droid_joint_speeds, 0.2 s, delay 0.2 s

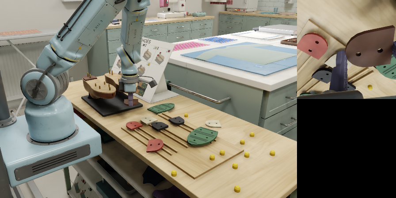R joints 42 38 55 142 -77 38 -86, 376 8 843, 0 0 -100, 57 82 0, 58. Torso joints 480. Base. Camera -160 -842 1258, 55 75 -37, 80 -59 -1

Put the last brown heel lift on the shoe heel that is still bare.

[0.10, -0.35, 0.36, -0.22, 0.74, 0.29, 0.64, 0.32, 0.002, 0.000, 0.000, 0.00]
